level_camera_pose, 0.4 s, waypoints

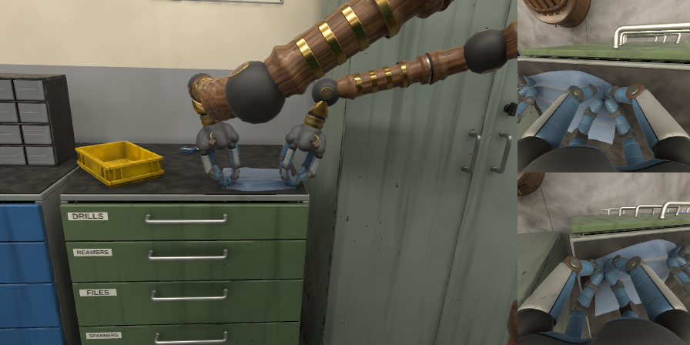R 110 373 1057, -31 95 -1, -70 -22 68, 11, tips 0 -14 178, 16 0 179, 0 17 179, -15 1 179. L -83 372 1046, 26 97 2, -65 19 -74, 13, tips 0 16 179, 14 0 179, 0 -17 179, -16 0 179. Camera 1344, 1 31 95, 100 -3 0
R527593514469595499430478568011t500500500i500500500m500500500r500500500 L479593512526597502435519426013t500500500i500500500m500500500r500500500

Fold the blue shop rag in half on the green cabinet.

R529594515470595499430478568000t500507500i491500500m500491500r507499500 L478593512526597502435519426000t500492500i490500502m500509500r506500500
